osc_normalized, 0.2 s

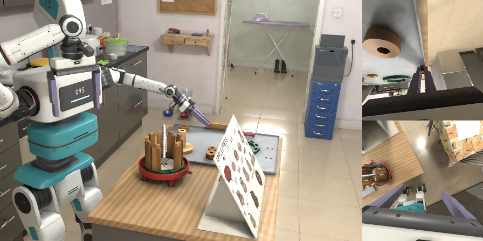R 360 -230 1260, 0 0 -100, -34 -94 0, 128. L 381 676 921, 76 21 -62, -27 96 0, 11. Base. Camera 1248 -1099 1679, -47 81 -35, 86 51 2

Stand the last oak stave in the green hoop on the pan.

[0.000, 0.000, 0.000, 0.000, 0.000, 0.000, -1.00, 0.080, -0.057, 0.150, 0.028, 0.014, -0.069, 1.00, 0.000, 0.000, 0.000]
